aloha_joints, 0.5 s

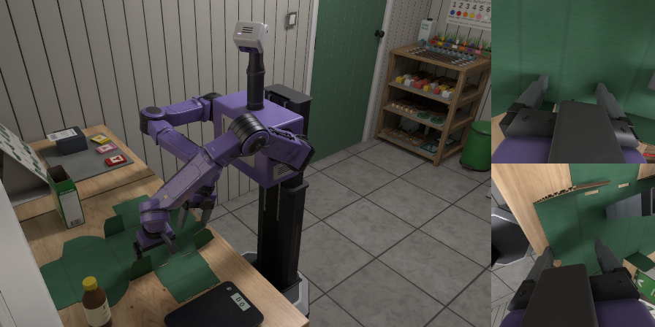R joints 97 -1 82 100 -73 -105 48, 406 114 38, 37 -2 -93, 93 -4 38, 80. L joints 130 10 17 85 9 -55 -71, 564 148 18, -1 -26 -97, -100 6 0, 93. Torso joints 705. Base. Camera 903 1035 904, -53 -67 -52, -79 61 1
[2.269, 0.168, 0.291, 1.482, 0.165, -0.959, -1.247, 0.99, 1.686, -0.014, 1.435, 1.746, -1.278, -1.828, 0.837, 0.85, 0.705, 0.000, 0.000, 0.000]

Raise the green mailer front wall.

[2.254, 0.169, 0.291, 1.483, 0.159, -0.944, -1.260, 1.00, 1.751, -0.007, 1.457, 1.739, -1.291, -1.866, 0.832, 0.89, 0.705, 0.000, 0.000, 0.000]
